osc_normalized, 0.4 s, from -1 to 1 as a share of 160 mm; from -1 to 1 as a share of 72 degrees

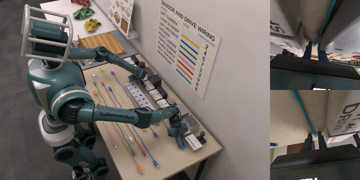R 559 -413 16, -2 -66 -75, 100 -2 -1, 19. L 565 235 16, 1 66 -75, -100 2 0, 20. Base. Camera -12 -936 1167, 33 64 -70, 89 -46 0

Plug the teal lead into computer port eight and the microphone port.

[0.000, 0.001, -0.005, -0.002, -0.003, -0.001, 1.00, 0.004, 0.004, -0.005, -0.002, 0.006, 0.000, 0.99, 0.000, 0.000, 0.000]
